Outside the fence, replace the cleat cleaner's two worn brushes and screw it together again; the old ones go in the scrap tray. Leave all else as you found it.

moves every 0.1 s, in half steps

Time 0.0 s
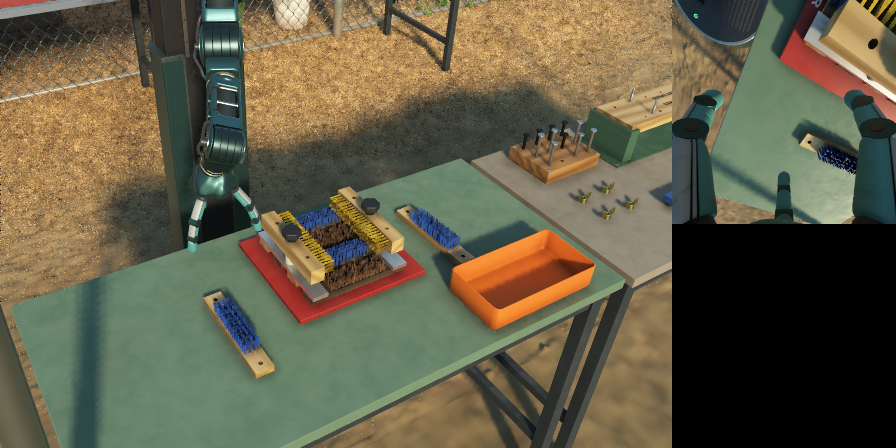C537 R451727549500600500552500414148t500416653i573542653m427542653e452648595

hold
R502488484496500500500
R503472458487500499500
R521460440480506497500t500506500i495497500m505497500
R544458436476514495500t500512500i490494500m510494500
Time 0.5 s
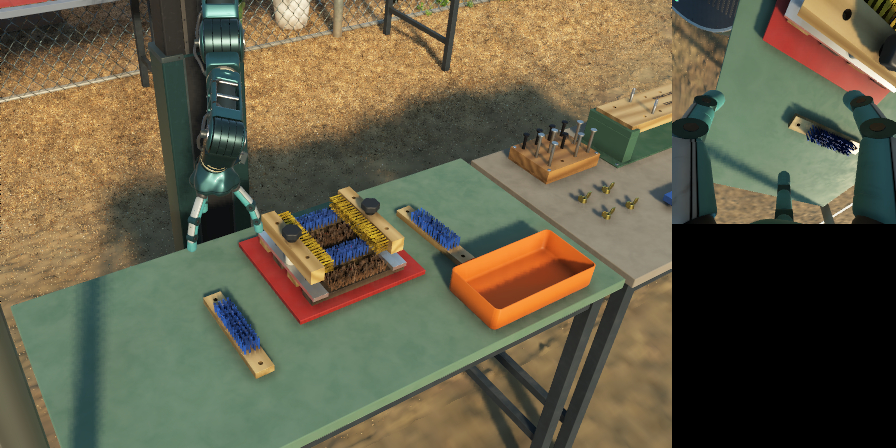C537 R454721539501599490549490413145t500419653i570540653m430540653e452645593

R572468453479524492500t500511500i490494500m510494500
R593484480485534488500t500509500i491495500m509495500
R607496505492538486500t500506500i491495500m509495500
R611498519499540487500t500505500i491495500m509495500
R606498530504540489500t500505500i491495500m509495500
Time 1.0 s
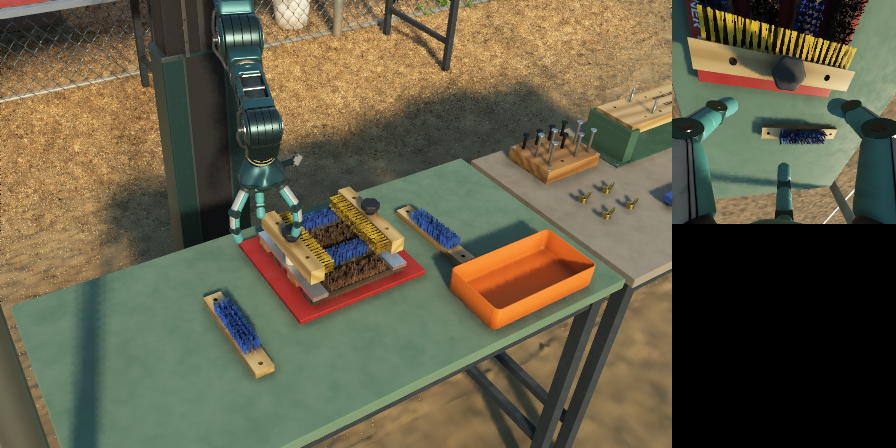C537 R480718537505598480517479404112t500433653i555532653m445532653e461642593

R599498543512540492500t500507500i491495500m509495500
R593498553517540494500t500508500i491495500m510495500
R590496561520540497500t500508500i490494500m510494500
R587498568519540501500t500508500i490494500m510494500
R584498571518542503500t500508500i490494500m510494500
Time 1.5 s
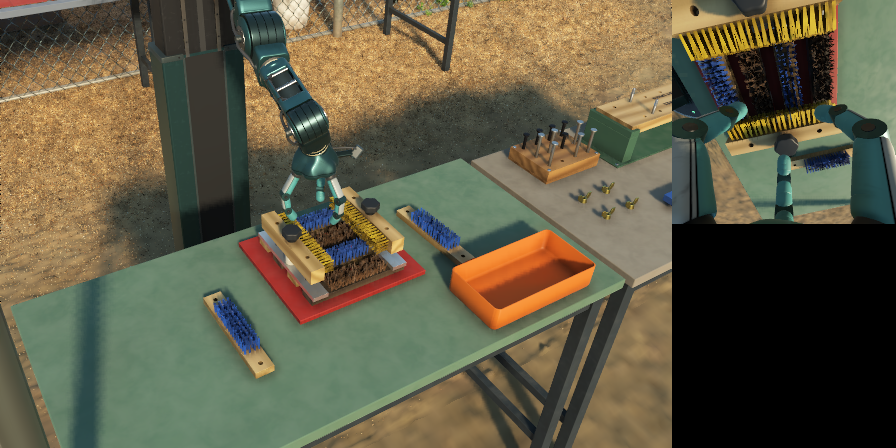C537 R502717551503600492484493402086t500443653i543525653m458524653e472642597

R578500575516542504500t500508500i490494500m510494500
R571498581510542502500t500508500i489494500m511494500
R557500591504540500500t500511500i495497500m505497500
R539500599503538499500t500512500i495497500m505497500
R522498603500538500500t500513500
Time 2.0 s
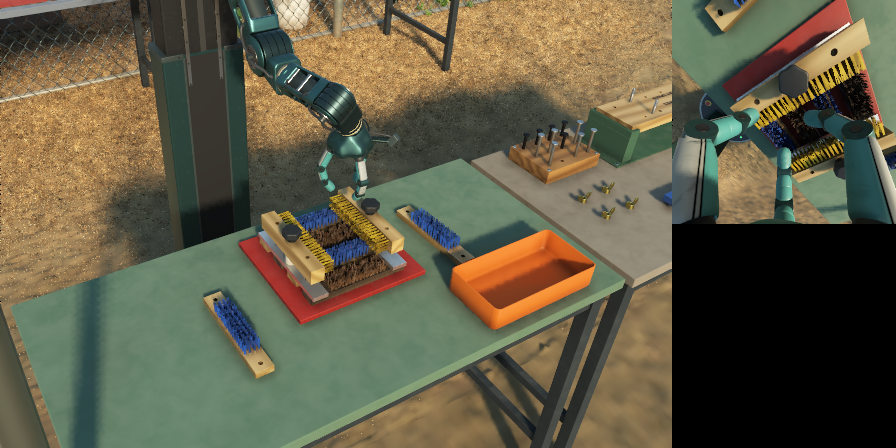C537 R520717577500600500446500416057t500460653i530518653m470517653e474659615

R514498608500538500500t500503499i493496498m507496498
R516498609501540498500t500511497i484491494m516491494
R526498604501544498500t500503499i498499499m502499499
R537498602500548500500t500502500i505503501m495503501
R545498601502550501500i509505503m491505503
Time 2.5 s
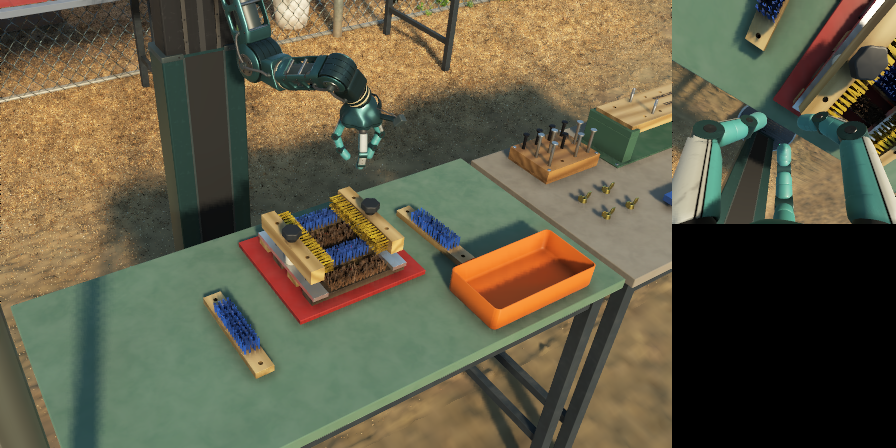C537 R527716605500600499418499443044t500468652i526515651m475515651e467674638

R542498591502548501500t500499501
R534498579501542498500
R521498555501530498500
R510498525
hold
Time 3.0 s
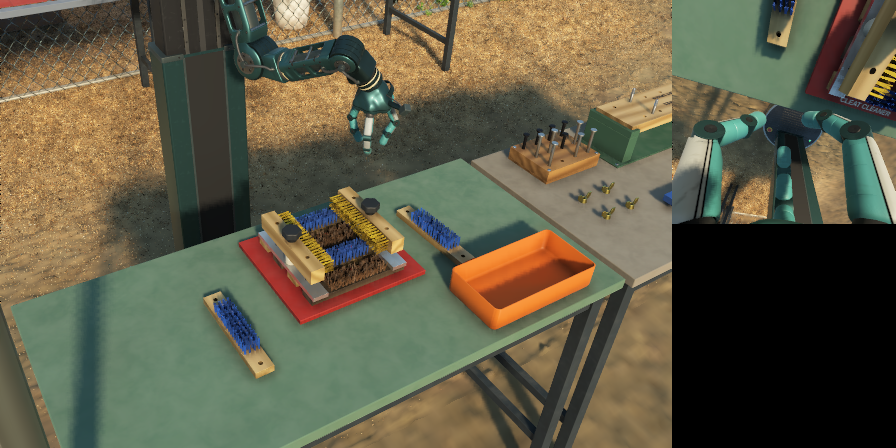C537 R533716620500600500406500467049t500467652i529516652m472516652e464678649

hold
R501500498500500500500
R500500500
B501500498
B503500491
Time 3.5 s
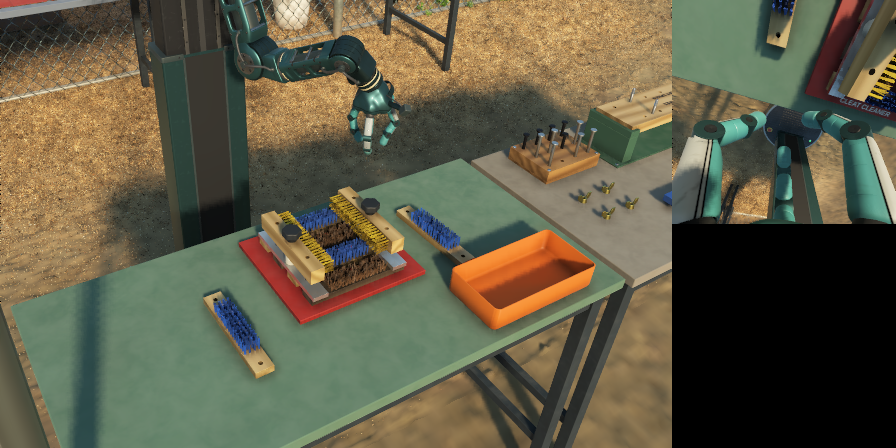C537 R533716620500600500405500467049t500467652i529516652m472516652e464678649

B507500481
B511500470
R500502496 B515499460
B518499450
B520499443
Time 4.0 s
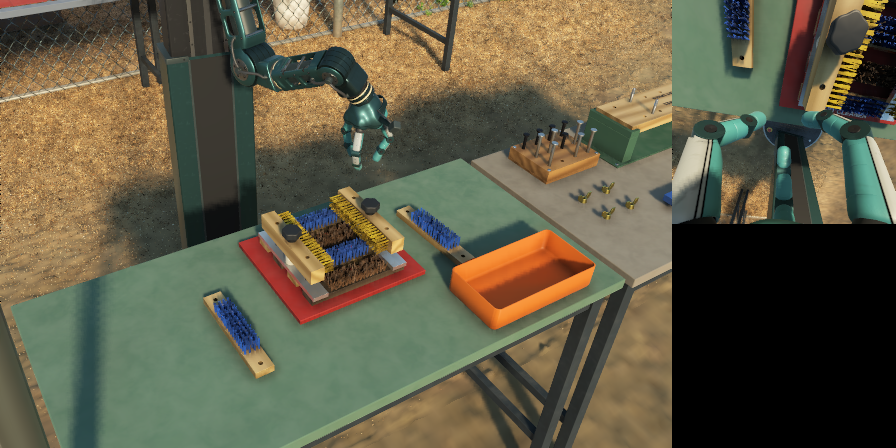C537 R528716603500600500402500479049t500467652i529516652m472516652e463678640

R499500497 B523499437
B525498431
B527498425
R499500497 B529498422
B530498421
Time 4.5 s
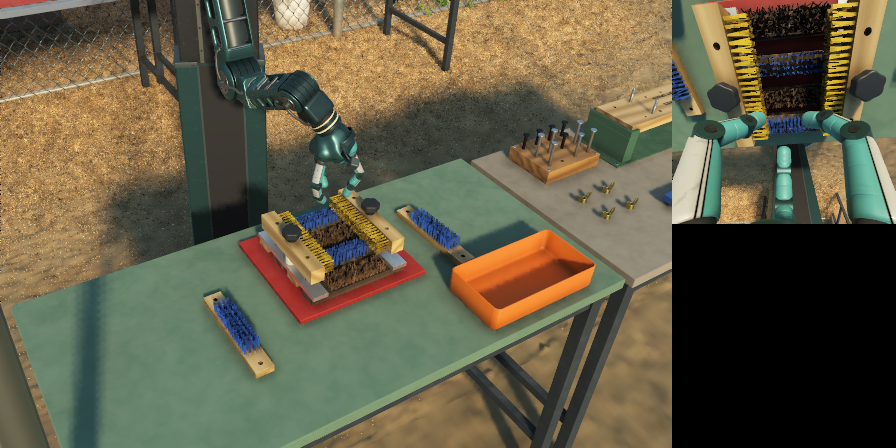C537 R508716564500600500400500508049t500467652i529516652m472516652e457678621

B530498419
B529498418
B529498420
B528498423
B527498427
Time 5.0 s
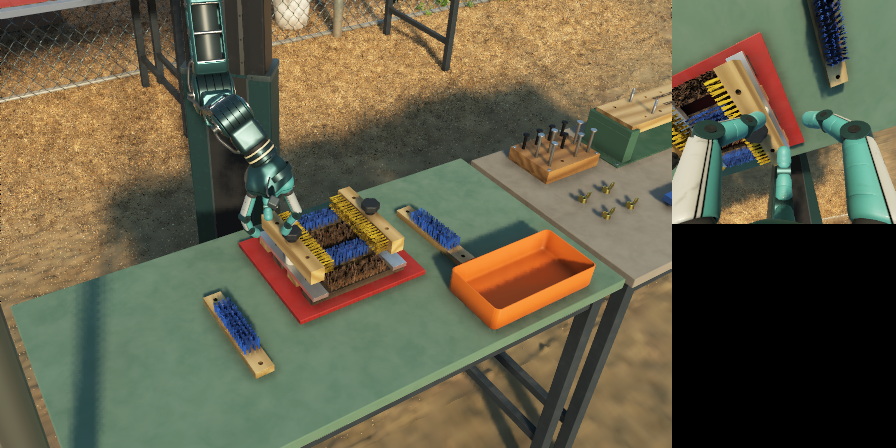C537 R480716535500600500406500534049t500467652i529516652m472516652e444678602

B525498433
B522498440
B519499448
B516499455
R502498505 B515499460
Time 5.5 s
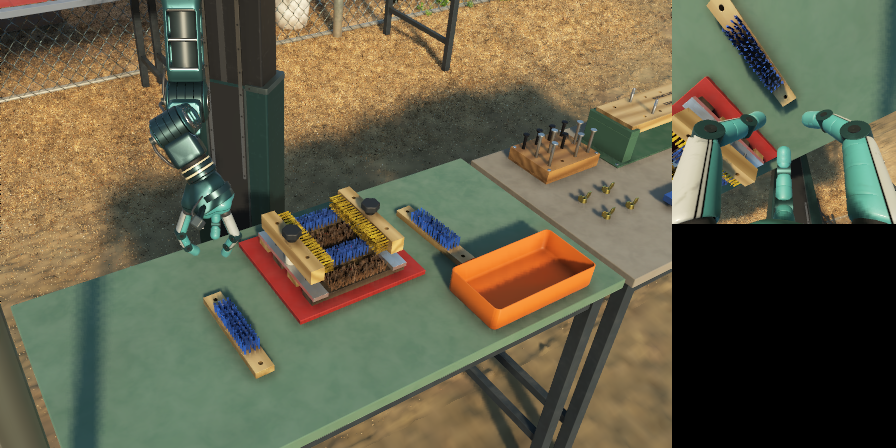C537 R453716519500600500415500553049t500467652i529517652m472516652e432678591

B512499471
B507499485
R503500499
hold
hold
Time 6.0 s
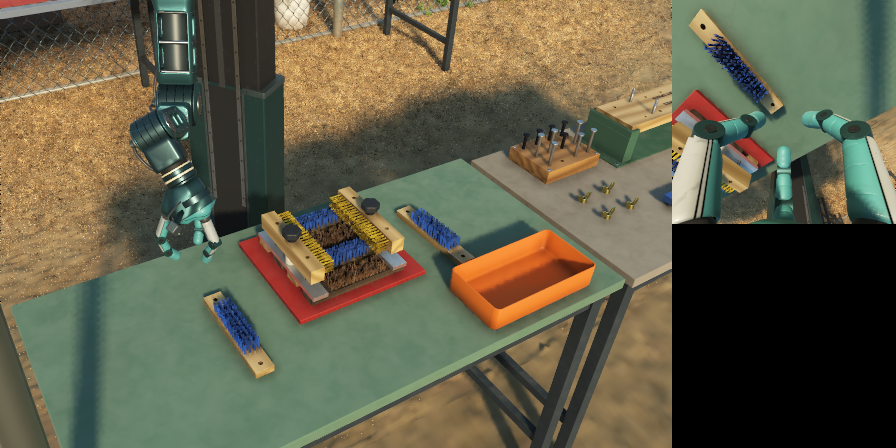C537 R445716514500600500419500558049t500467652i529517652m472516652e428678588

hold
hold
R499502497
hold
hold
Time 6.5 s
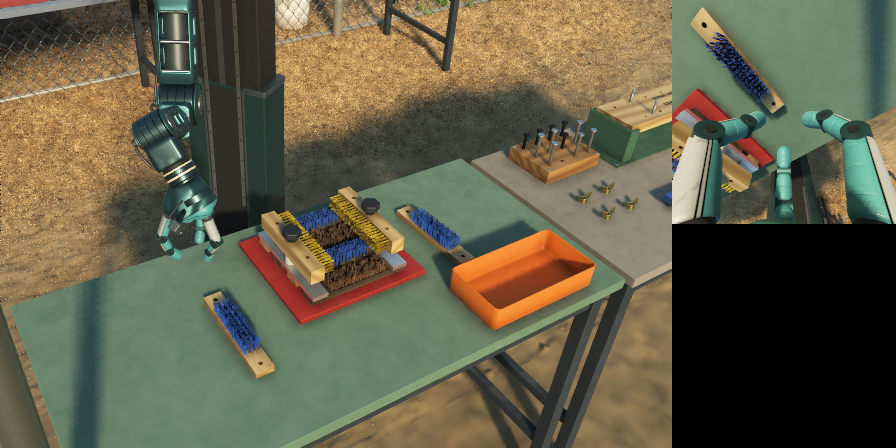C537 R445716515500600500418500558049t500467652i529517652m472516652e429678588

hold
R502498501
R500490500e500490500
R498476499e500476500
R498470499e500470500
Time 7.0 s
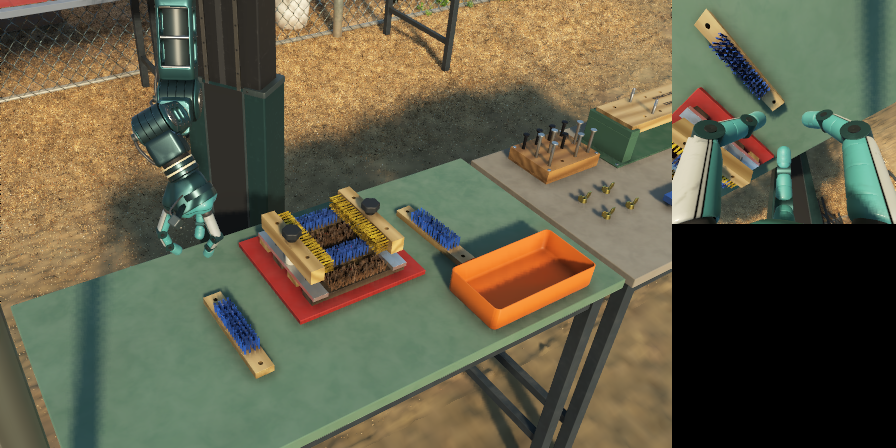C537 R445712515500600500418500558049t500467652i529517652m472516652e429675588

R500478500e500476500
hold
hold
hold
hold
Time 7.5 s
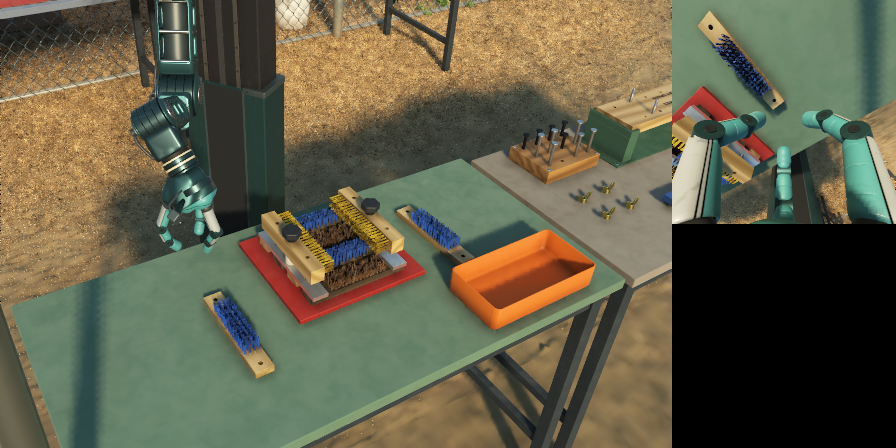C537 R445711515500600500418500558049t500467652i529517652m472516652e429672588

R523504513
R547508529500502500500
R566512545
R575512550500504500500
R580514553
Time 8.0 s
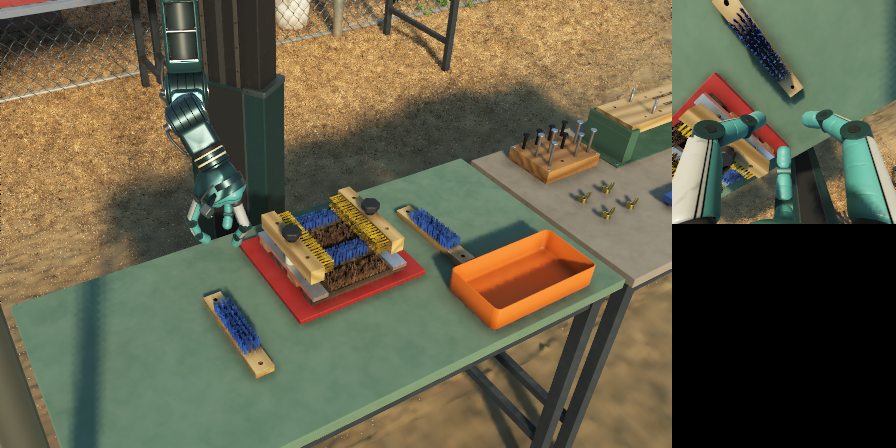C537 R460713525500600500420500560049t500467652i529517652m472516652e431674596

R580516553500502500500
R579516552500502500500
R579514552500504500500
R579514550
R577514549501502498500
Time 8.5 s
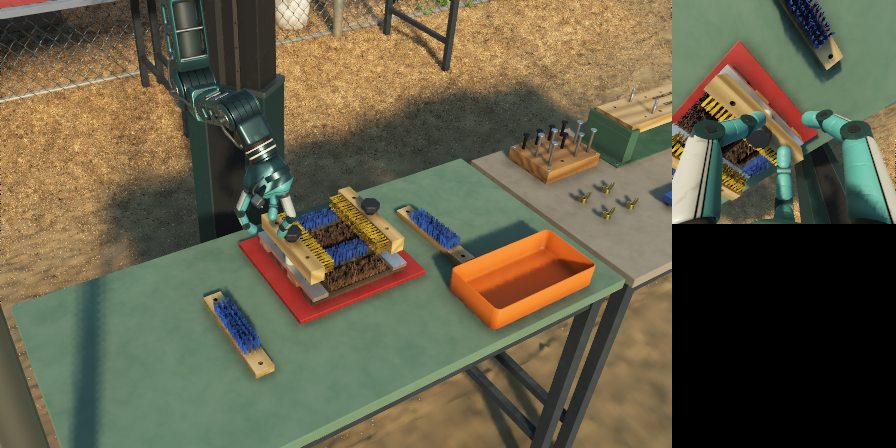C537 R481717538499600500421499561049t500467652i529517652m472516652e434676603

R567512543501502498500
R551510535
R529506520501502498500
hold
hold
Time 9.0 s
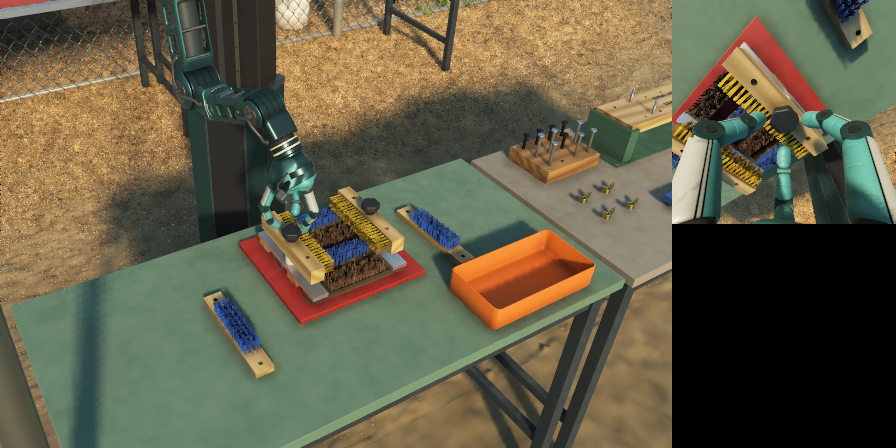C537 R490719545500600500422500563049t500467652i529517652m472516652e435676605

hold
hold
hold
hold
R500516500
R501530498497500501500t500503500i498499500m502499500
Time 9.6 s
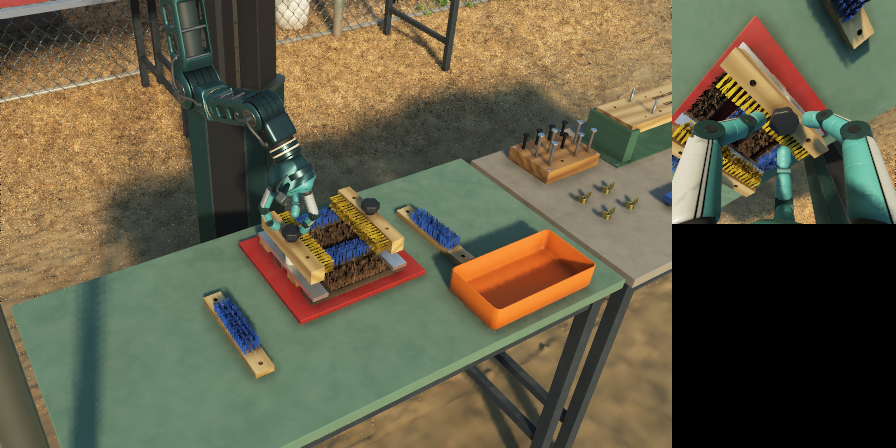C537 R490721545500600500422500563049t500467652i529517652m472516652e435676605

R500534500t500508500i493496500m507496500
R500528500t500503499i496498499m504498499
R500518500t500512496i484491494m516491494
Rt500503500i497499500m503499500
Rt500498501i501501501m499500501
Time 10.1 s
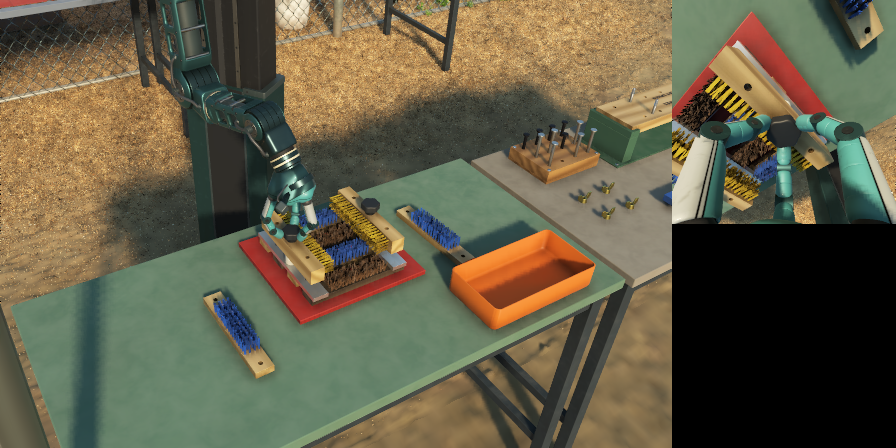C537 R490726545500600499422500563035t500474652i522513652m477513652e434676606

Rt500509496i487493494m513492494
R501500498500492500500t500521490i474485484m527484484
R501500498500456500500t500527485i467481477m534480476
R501500498500416500500t500526486i468482478m533481477
R501500498500394500500t500525487
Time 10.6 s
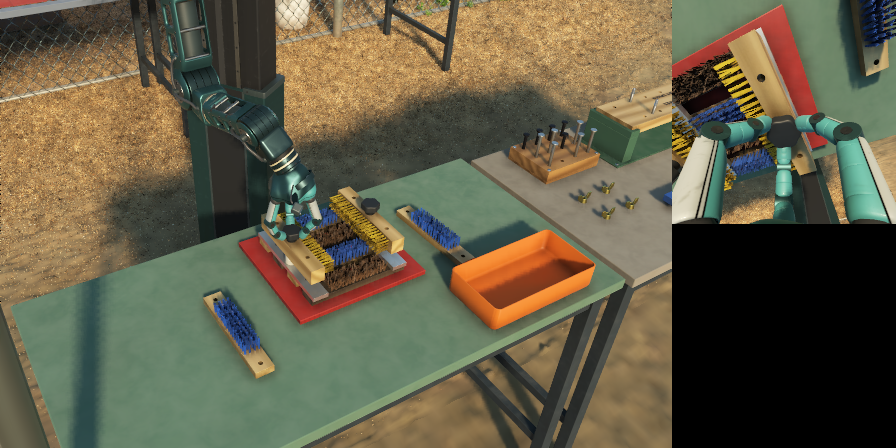C537 R490726545500600499407500536031t500476651i520512651m479512651e435675604

R499500497500388500500i469482479m532482478
R499500497503386499500t500523488i470483480m531482479
R499500497502384501500t500519491i475486486m526485485
R499500497500384500500t500507497i490494496m511494496
R501498498500396500500t500499500i500500501m500500501
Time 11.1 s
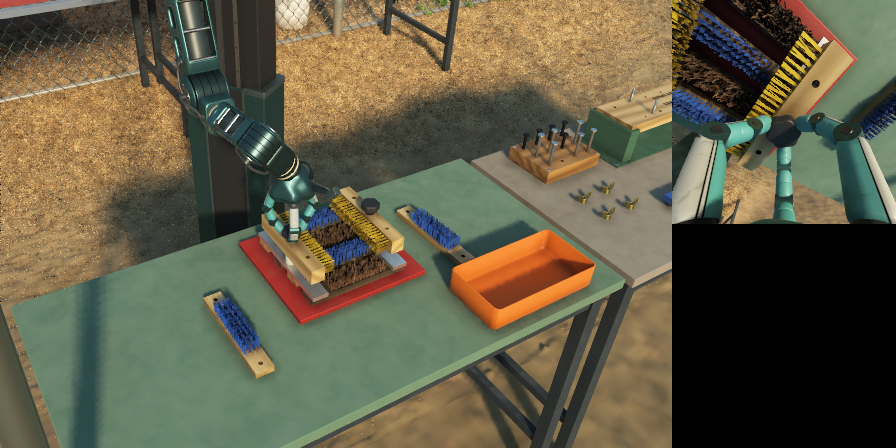C537 R490726544501600499428500431033t500475651i521512651m478513652e442672590

R501500498502470501500t500499500i501500500m499500500
R501500498502554501500t500499500i501501500m499501500
R498502499502602501500m500500499
R497500503500614500500
R499500502498614499500
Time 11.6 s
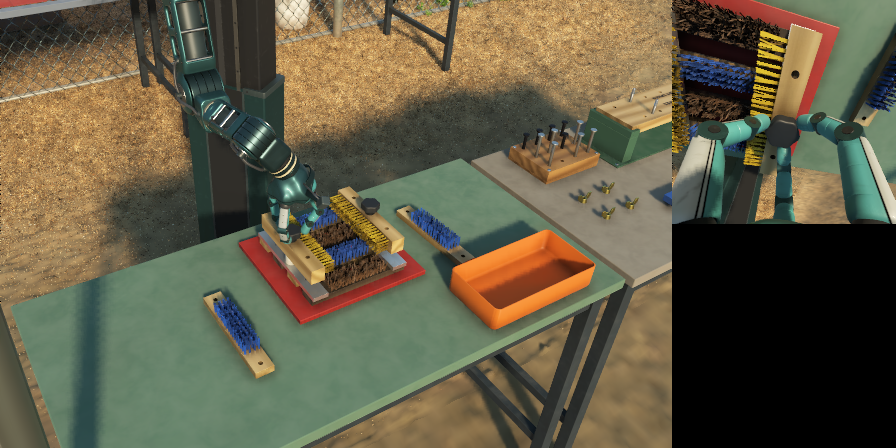C537 R490726544500600500404500473037t500472651i522513651m476514652e439674596

R502500501498614499500t500497501i500500501m501500500
R502500501500612500500i498499501m500500501
R502500501500602500500t500508498i489494496m511494496
R502500501498536499500t500520492i476486486m524486487
R502500501498454499500t500529486i467481476m534480477
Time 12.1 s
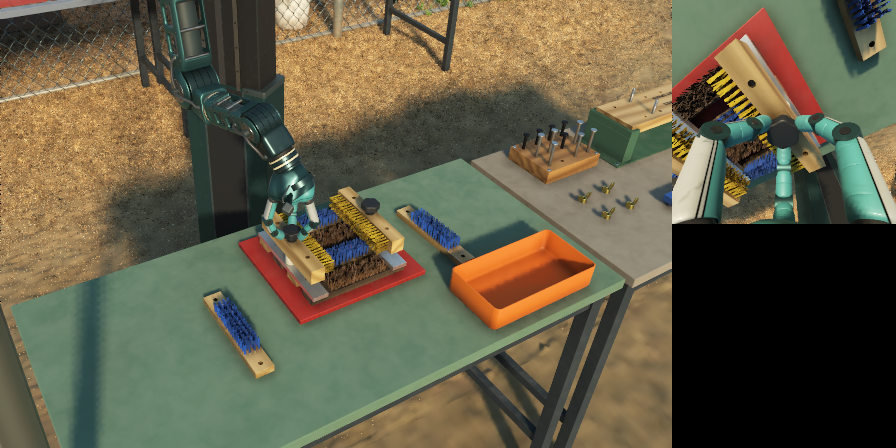C537 R490726544499600499412500547032t500475651i520512651m478513651e435676605

R500500500500404500500t500524488i469482478m532482479
R500500500503388499500t500522489i471483480m530483481
R500500500503386499500t500521489i472484481
R500500500500386500500t500519491i474485484m527485484
R500498500500386500500t500509496i488493494m513493494
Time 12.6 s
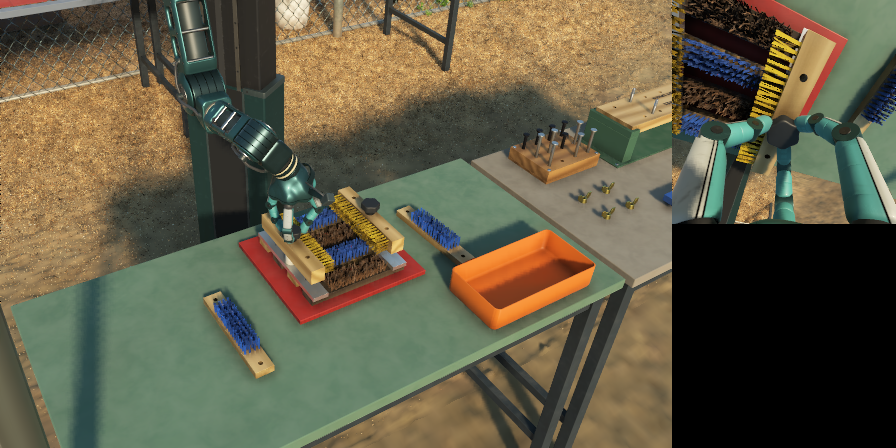C537 R490726544500600499413500450032t500475651i520511651m478513651e440673594

R500498500500388500500t500499500i500500501m500500501
R500500500500452500500i501500500m499500500
R498500499500542500500t500499500i501501500m499501500
R497500501500598500500t500499500
R497500501500614500500
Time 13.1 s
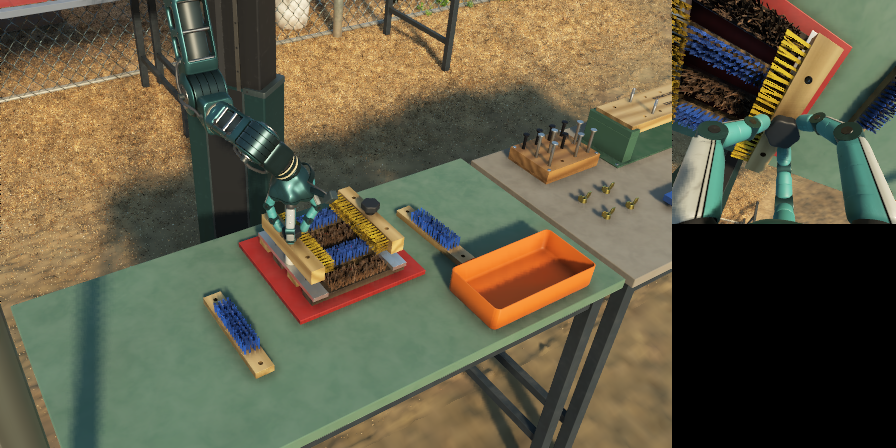C537 R490726544500600499413500450037t500472651i522513652m476514652e441673592

R499500502500614500500
R502500501498614499500t500497501i501501501m499500501
R502500501498612499500m503499501
R500500500498608499500
R502500501499552497500i499499500m501500500
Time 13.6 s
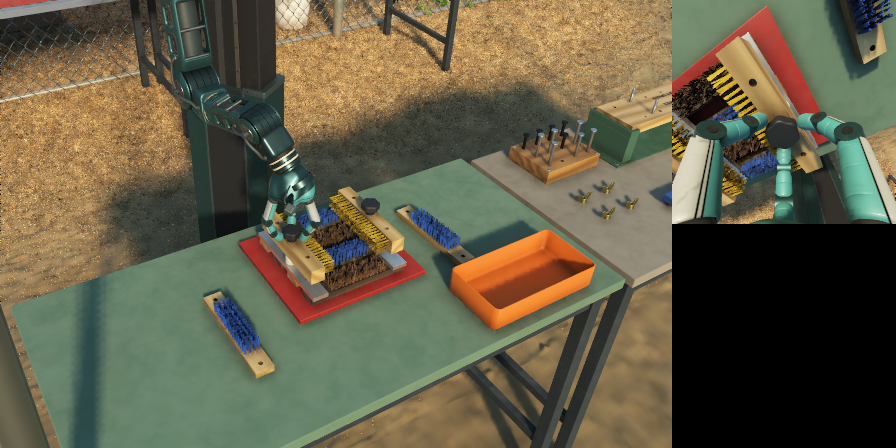C537 R490726544499600500415500553040t500469652i523513653m476514653e435676605

R502500501499468497500t500512496i484491493m515491493
R500500500500410500500t500523490i471483483m528484483
R501500496500390500500t500528486i465480475m533481476
R503498497500386500500t500525487i467481476m531482478
R503498499500386500500t500524488i469482478m530483479
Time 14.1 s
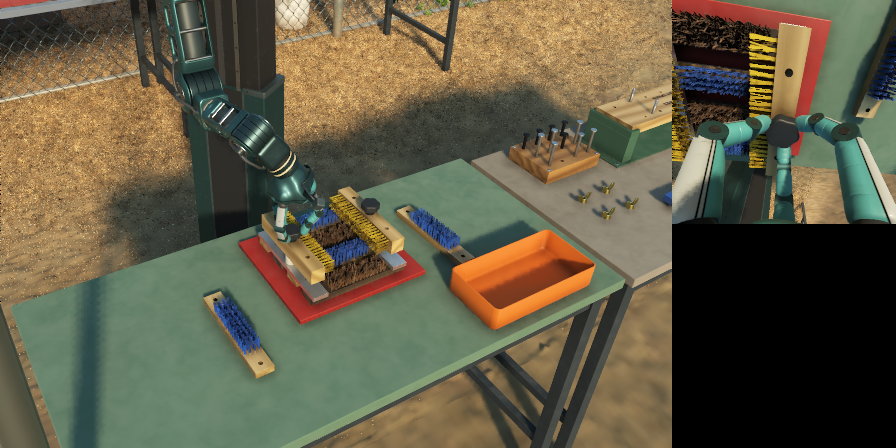C537 R490726544500600499404499473032t500474650i520511651m480512651e438674598

R503498499502384501500t500512495i483490491m516491492
R503498499502384501500t500500501i499500500m500500501
R502498501503436499500t500499500i501500500m499500500
R502498501503524499500t500498500i501501500m499501500
R500500500502588501500
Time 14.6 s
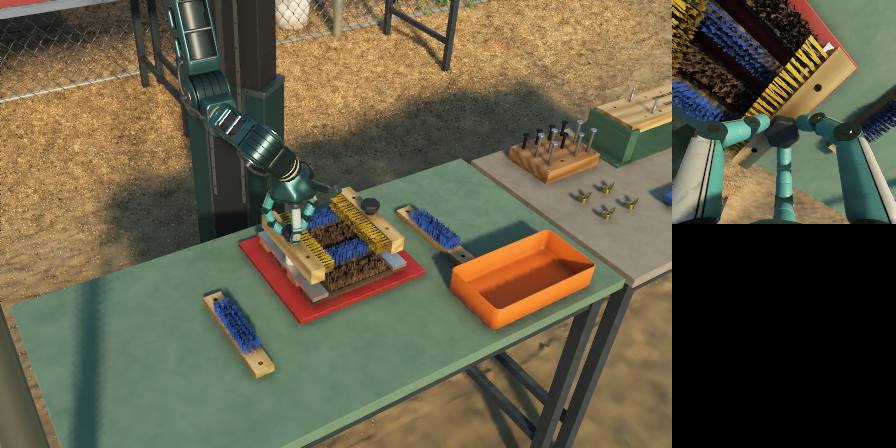C537 R490726544501600499428500431036t500472651i521512652m477513652e443671589

R499500502502612501500
R499500504500614500500
R501500503498614499500t500501500m502499499
R502502501497612501500t500501502i501500501m499501501
R502500501500610500500
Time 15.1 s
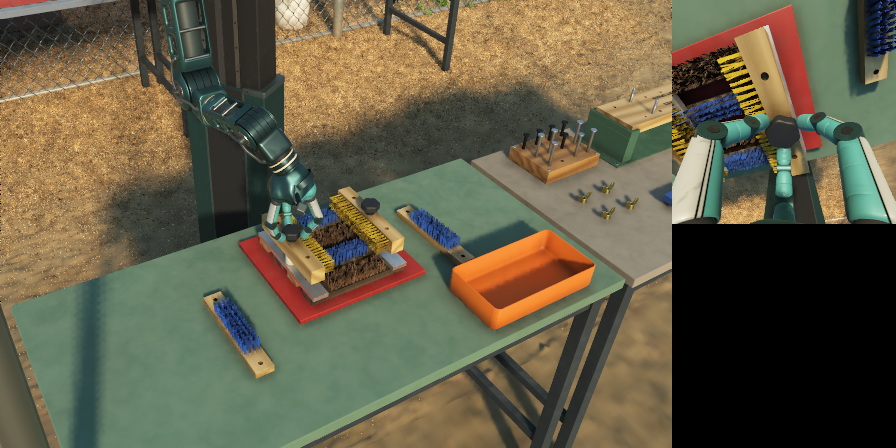C537 R490726544499600500404499526037t500472651i522513652m476514652e436675603

R503500499499588497500t500502501
R503500499499546497500t500501500i499499500m501499500
R500500500500514500500t500510496i486492494m514492494
Rt500519491i475485485m526485486
Rt500522489i471483481m529483482
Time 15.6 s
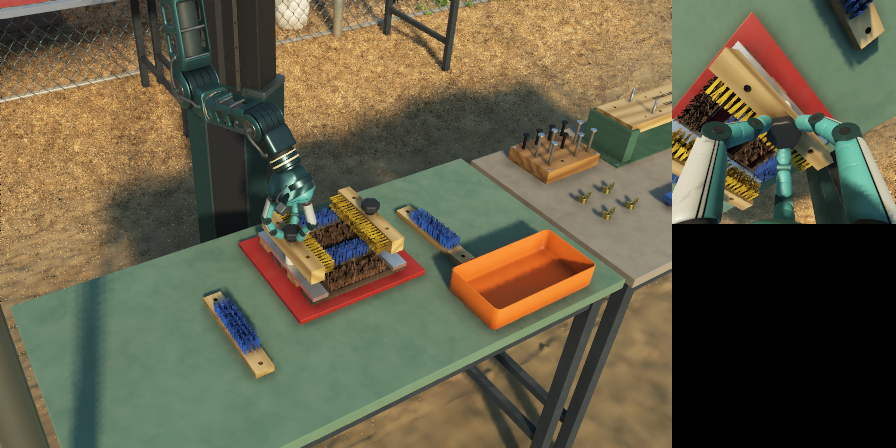C537 R490726544500600500422500563032t500476651i520512652m477513652e434676606

R502498501500480500500t500518492i475486485m526485485
R499498502500438500500t500516493i476486486m525486486
R499498502500404500500
R499500502500390500500i477487487m524486487
R499500502500386500500
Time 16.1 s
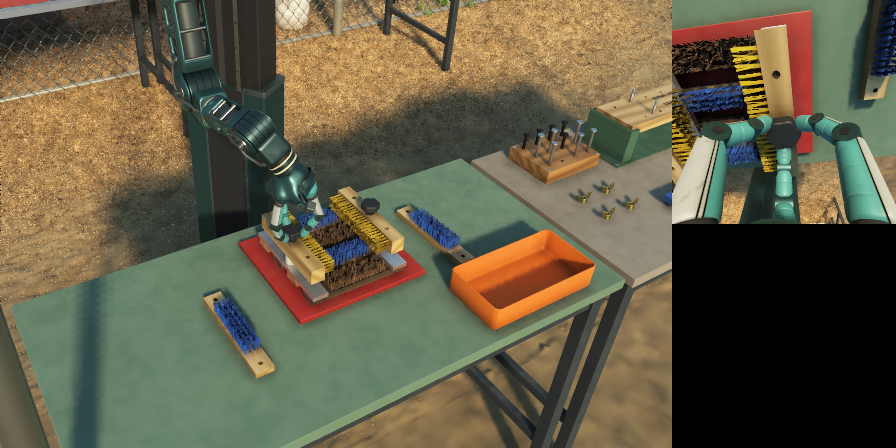C537 R490726544500600499400500498032t500476651i520512652m478513652e436675601

R498498499500386500500
R498500499500386500500t500510496i485492493m515491493
R498500499500386500500t500502499i497498499m503498499
R498498499502420501500t500499500i501500500m499500500
R498500499501506503500t500499500i501501500m499501500
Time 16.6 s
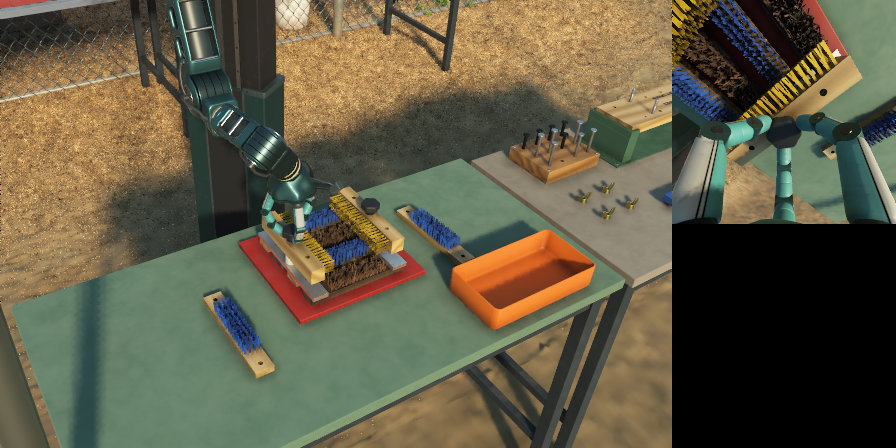C537 R491726544501600500436500423036t500474651i522513652m476514652e444670587

R498500499499580502500t500498500i501501500m499501500
R497500501500610500500m499501500
R497500501500614500500i501501500
R499500502498614499500
R502500501498614499500t500498501i498499500m504498500
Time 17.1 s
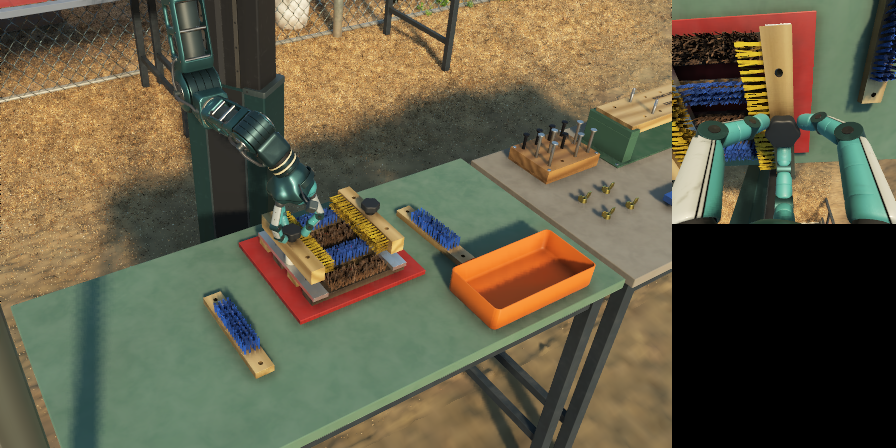C537 R490726544500600500401500512039t500472652i523513652m475515652e437675600

R502500501498612499500
R503500499499582497500
R502498501501502498500t500506498i493496497m507496497
R500500500500428500500t500515494i482490491m518490491
R501500498500394500500t500522490i473485483m526485484
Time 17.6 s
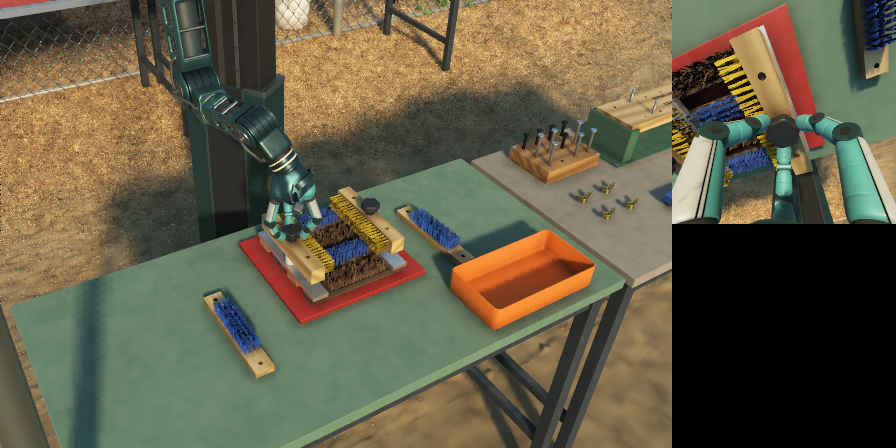C537 R490726545500600499402500522033t500474651i521512652m479512651e435675604

R501500496500388500500i474485484
R503500499500386500500
R503500499500384500500t500514494i482489490m518490491
R503500499502386501500t500504499i494497498m505497498
R503498499502406501500t500499500i501500500m499500500
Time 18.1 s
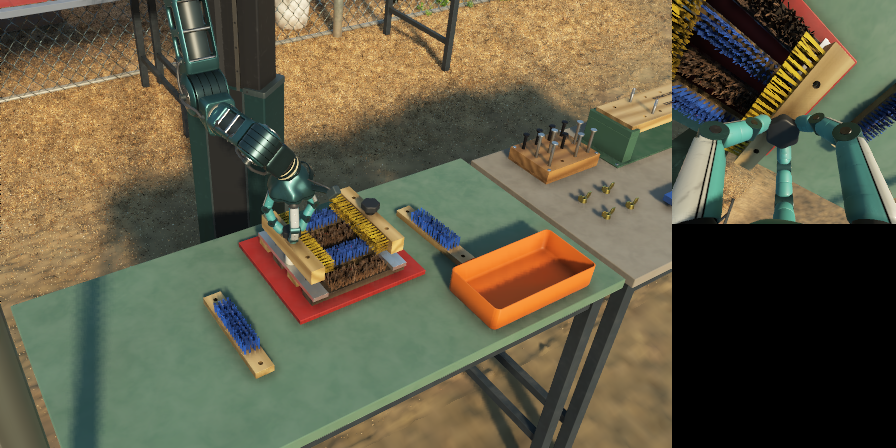C537 R490726544501600499430500428034t500473651i521512652m478512651e442672590

R502500501502486501500t500499500i501501500m499501500
R500500500502568501500t500499500i501501500
R499500502502608501500
R499500504500614500500
R499500502498612499500
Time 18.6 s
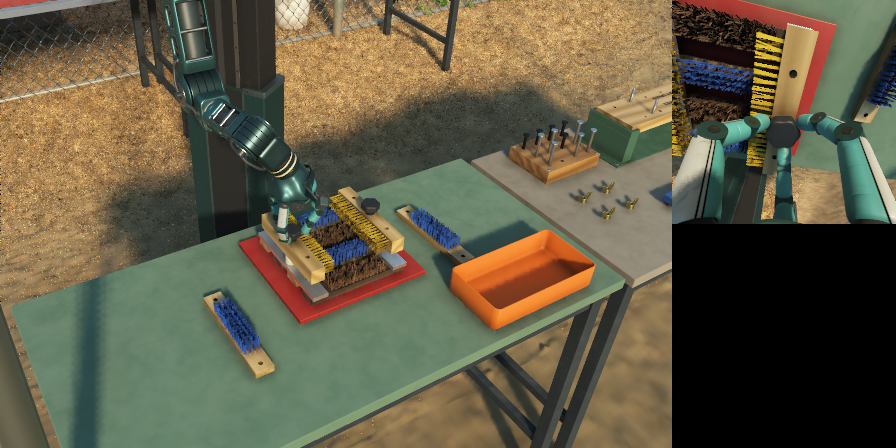C537 R490726544500600500401500488037t500472651i522513652m477513652e439674596

R500500500498612499500t500501501i501501501m498501501
R502500501500612500500t500502500i496497499m504498499
R502500501498596499500t500511496i485491493m515491494
R502500501498520499500t500519491i475485485m526485486
R502500501500440500500t500520491i474485484m527484484
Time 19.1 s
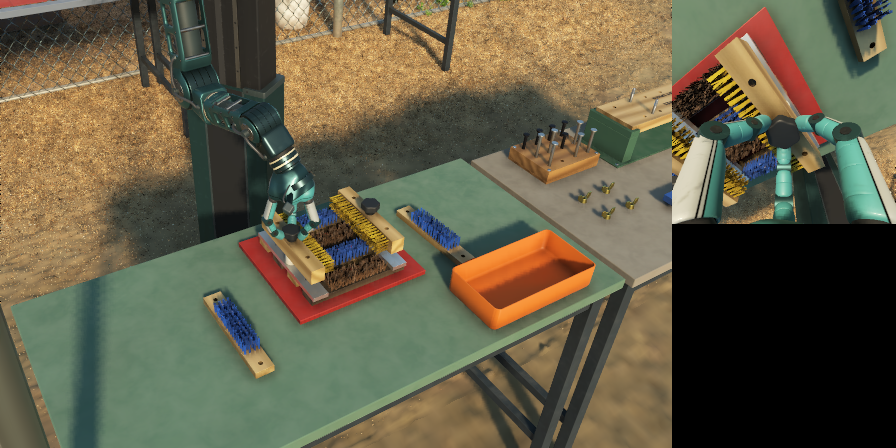C537 R490726545499600499414500551033t500474651i520512651m478513651e434676605

R501500498500398500500m526485485
R501500498501388498500
R502500501501386498500
R500500500500384500500t500515494i480488489m521488489
R500500500502384501500t500506498i492495497m508495497
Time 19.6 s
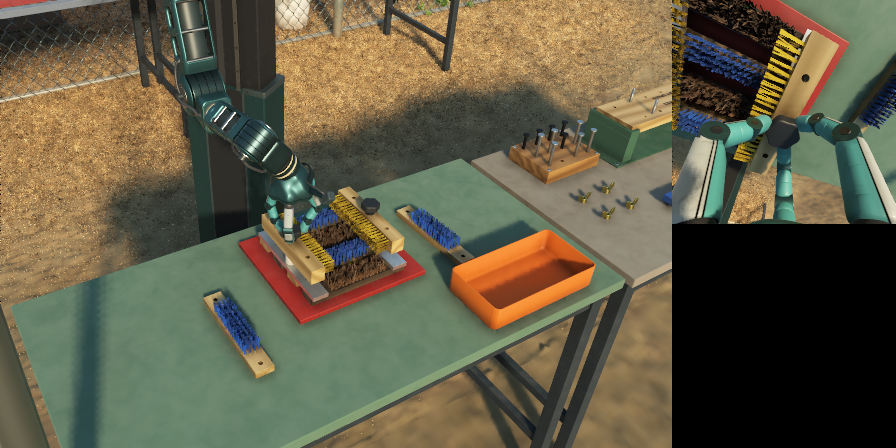C537 R490726544501600499416500446032t500474651i520512651m479512651e440673593

R500498500502396501500t500499500i501500500m499500500
R500500500502470501500t500499500
R500500500500556500500t500498500i501501500m499501500
R499500502500604500500
R499500502500614500500
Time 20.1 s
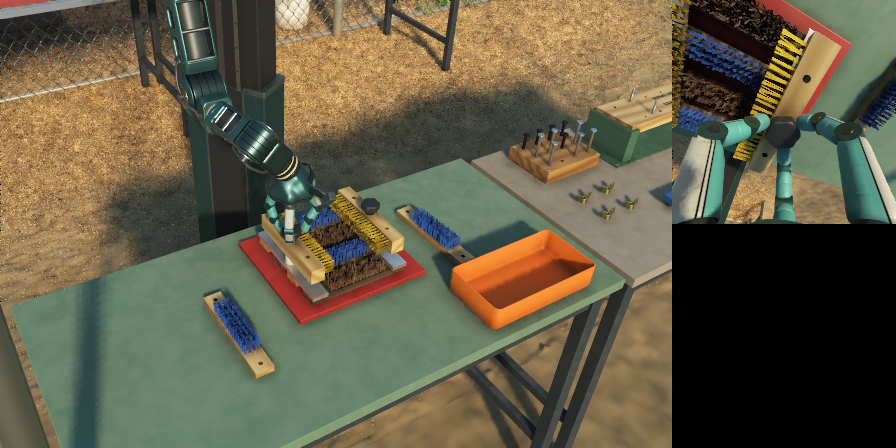C537 R490726544500600500407500463038t500472651i522513652m476514652e441673592

R499500502500614500500
R500500500498614499500t500500501i501501501m501500501
R502500501498612499500t500498501
R502500501498606499500t500506498i491495496m509495496
R503498499498572499500t500516494i479488490m520488490
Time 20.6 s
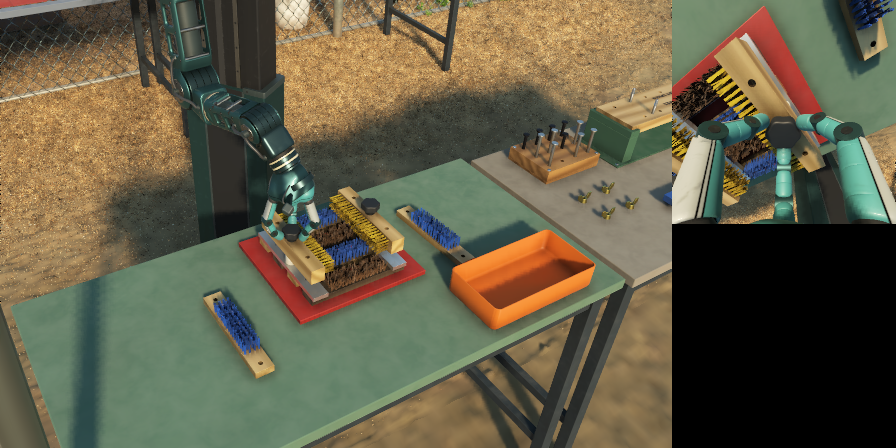C537 R490726545500600500418500557035t500473651i521512652m477513652e435676605

R503498499498530499500t500523490i472484483m528484483
Rt500519492i475486486m525485486
Rt500517493i477487487m524486487
R503498499500498500500t500518491i474485484m527485484
R503498499500464500500
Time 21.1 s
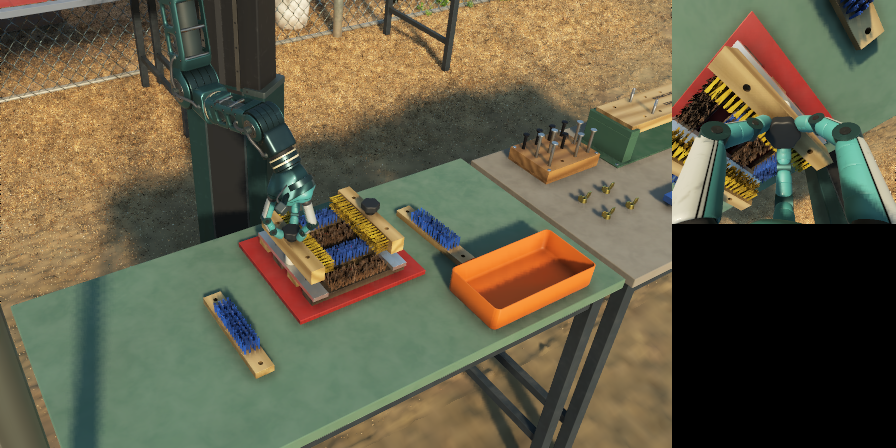C537 R490726544500600500420500560032t500475651i520512651m478513651e434676606

R502498501500422500500
R500498500500396500500
R500498500500388500500
R500498500500386500500
R500498500500386500500t500517493i476487487m524486487
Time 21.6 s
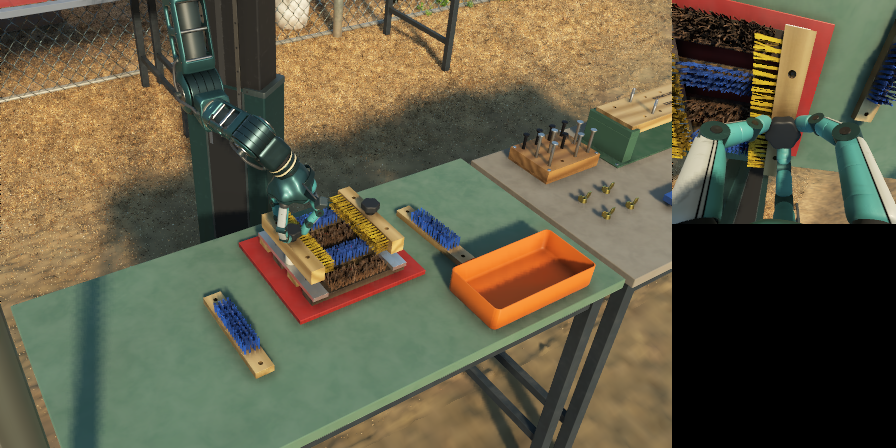C537 R490726544500600499402500479032t500475651i520512651m478513651e438674597

R500498500502386501500t500508497i489494495m511494495
R500498500502388501500t500499500i500500501m500500501
R500498500500452500500t500499500i501500500m499500500
R500500500500542500500t500499500i501501500m499501500
R497500501500598500500t500499500
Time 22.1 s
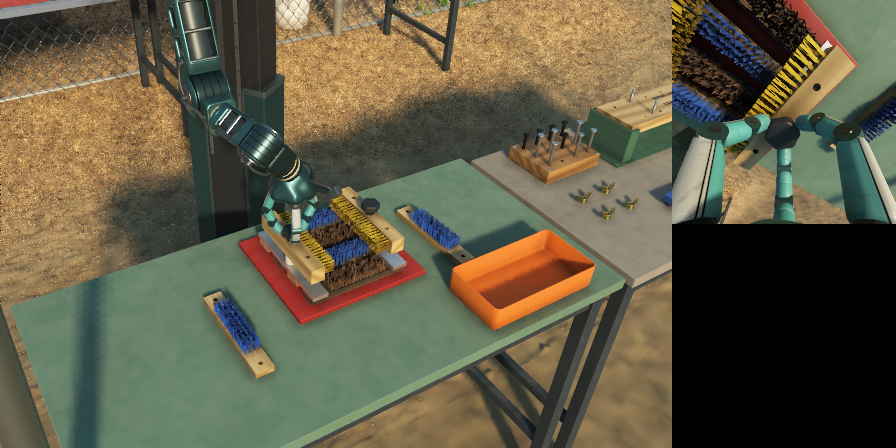C537 R490726544500600499425500433037t500473651i521512652m476514652e443671589

R497500503500614500500
R499500502500614500500
R502500501498614499500t500498501i501501500
R502500501498612499500t500499501i499500500
R500500500498608499500t500508497i488493495m512493495
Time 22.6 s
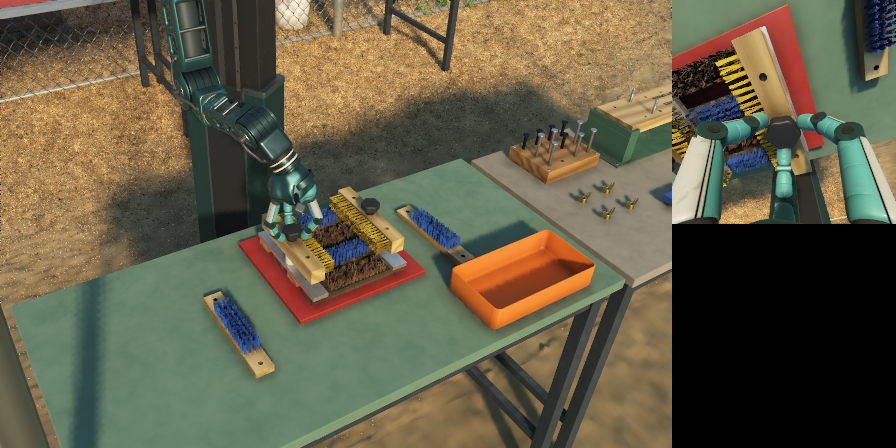C537 R490726544499600500405499530039t500470652i523513652m476514652e435675603

R502500501498554499500t500518493i478487489m522487489
R502500501499468497500t500521490i474485484m527484484
R503500499500410500500t500519492m526485485
R503500499502388501500t500516493i478487487m523487487
R502500501502384501500t500517492i477487486m524486486
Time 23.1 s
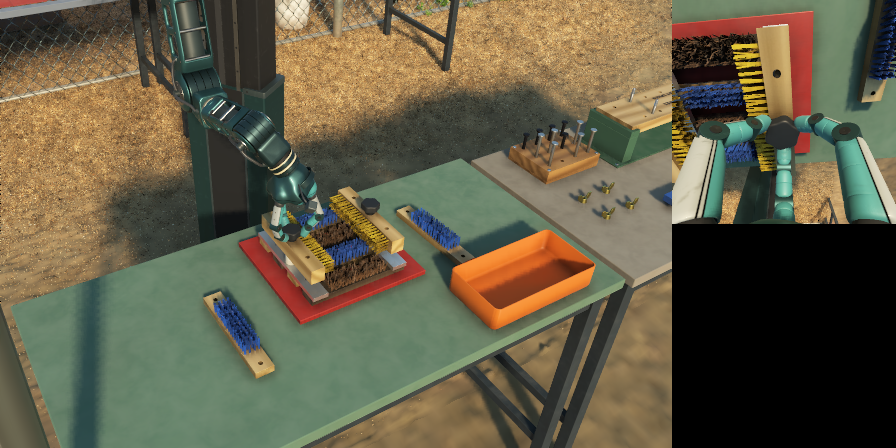C537 R490726544499600499400499494032t500474651i519511651m478513651e437675600

R502500501501386498500t500518492i476486485m525485485
R502500501501386498500t500510497i487493494m514492494
R500500500502386501500t500500501i499500500m500500501
R499498502502436501500t500499500i501500500m499500500
R499500502502524501500t500499500i501501500m499501500
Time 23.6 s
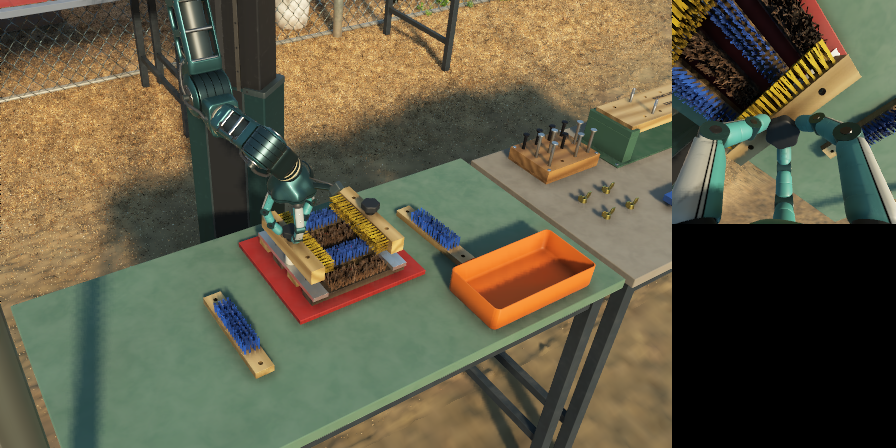C537 R490726544500600500434500425036t500473652i521512652m477514652e444670587

R499502502500590500500t500499499
R499500502500612500500
R499498502498614499500
R500498500498616499500
R502500501498614499500t500502502i501501501m503498501
